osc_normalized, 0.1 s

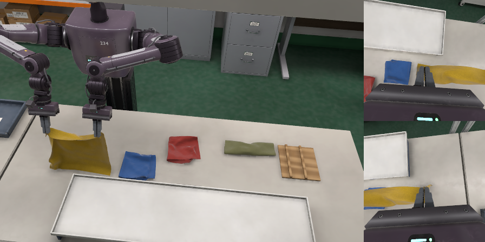R 492 -153 1058, 42 4 -91, 2 -100 -4, 3. L 487 63 1058, 42 -3 -91, 1 -100 3, 3. Base. Camera 1401 468 2130, -69 -4 -72, -9 100 3

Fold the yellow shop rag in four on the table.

[-0.077, -0.001, -0.051, 0.000, 0.029, 0.000, 0.93, -0.077, -0.002, -0.051, 0.000, 0.029, -0.002, 0.90, 0.000, 0.000, 0.000]
